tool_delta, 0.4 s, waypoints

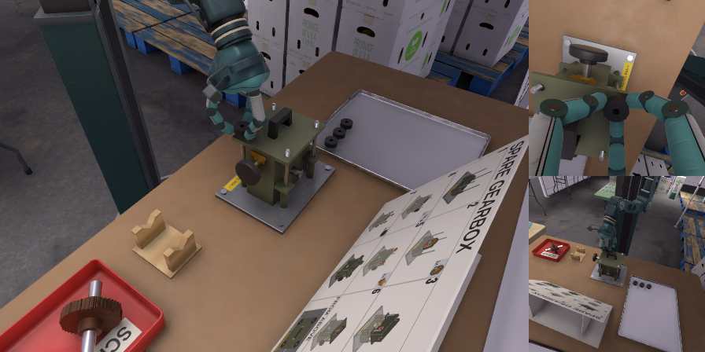R -38 406 538, 0 100 0, -62 1 79, 28, tips 0 -23 152, 19 11 152, -19 11 152. Base. Camera 571, 1 70 71, 100 -1 0

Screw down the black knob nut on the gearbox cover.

R500499501500500499514t500493500i508505500m492505500 B500500500
